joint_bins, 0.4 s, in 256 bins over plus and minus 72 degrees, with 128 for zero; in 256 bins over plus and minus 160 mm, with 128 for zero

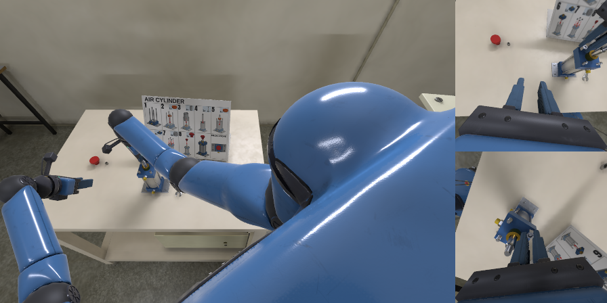R joints -2 44 53 0 -97 95, 681 -198 172, 0 0 -100, 100 -5 0, 12. L joints -10 40 60 26 -77 132, 722 10 207, 31 -48 -82, -84 -54 0, 30. Torso joints 843. Base. Head -48 52. Camera 80 -56 877, 41 -46 -79, -74 -67 0

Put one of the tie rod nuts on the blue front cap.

128 128 128 128 128 128 74 128 128 128 128 128 128 82 128 128 128 128 128 128
